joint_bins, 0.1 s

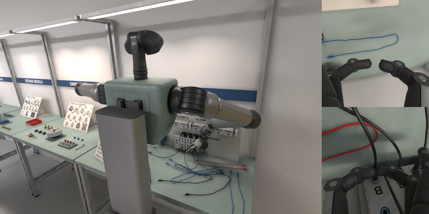R joints 60 43 -94 97 -45 -22 36, 514 -134 54, 22 28 -94, -11 96 26, 0, tips 0 -8 129, 23 79 145, 0 6 131, -23 79 145. L joints 84 79 -97 97 -74 -3 -2, 459 501 202, 6 -3 -100, 34 94 0, 11, tips 0 15 129, 23 -101 130, 0 -14 131, -23 -101 130. Torso joints 923. Base. Camera -595 -458 793, 83 47 -31, 47 -88 -5

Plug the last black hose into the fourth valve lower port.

128 128 128 128 128 128 128 7 128 124 130 128 132 125 128 135 130 128 132 125 128 128 128 128 128 128 128 23 128 128 128 128 128 128 128 128 128 128 128 128 128 128 128 128
